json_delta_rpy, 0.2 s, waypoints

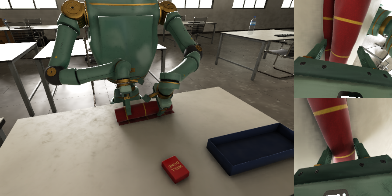R 391 -73 31, 45 0 -89, 89 0 45, 56. L 404 69 49, -57 0 -82, -82 0 57, 85. Base. Camera 1029 -187 461, -83 27 -48, 31 95 0

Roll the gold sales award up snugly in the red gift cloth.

{"right": {"position": {"x": -0.5, "y": -0.2, "z": 0.7}, "rotation": {"roll": 0.1, "pitch": -0.3, "yaw": -0.1}, "grip": 0.49}, "left": {"position": {"x": -1.1, "y": -0.1, "z": -2.8}, "rotation": {"roll": -0.2, "pitch": -15.4, "yaw": 0.0}}, "base": {"forward": 0.3, "left": 0.1, "turn_left": 0.0}}
